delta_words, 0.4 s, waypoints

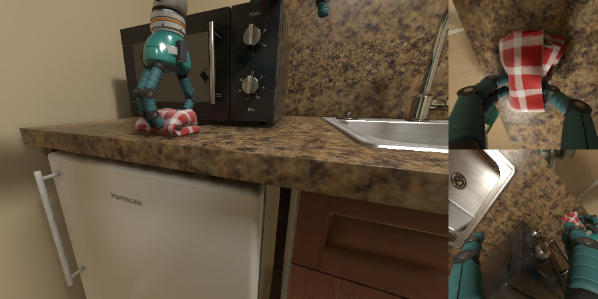R 127 -179 376, 0 100 0, -92 0 -39, 126, tips 0 -75 146, 12 74 147, -12 74 147. L -106 32 348, -4 100 -6, 59 7 80, 48, tips 0 34 146, 12 -31 147, -12 -31 147. Camera 970, 0 26 97, 100 0 0

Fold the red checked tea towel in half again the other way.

R right 0 L right 4 down 4 away 4 tipnear 1 tipleft 1 close 28t500490498i500507498m500507498
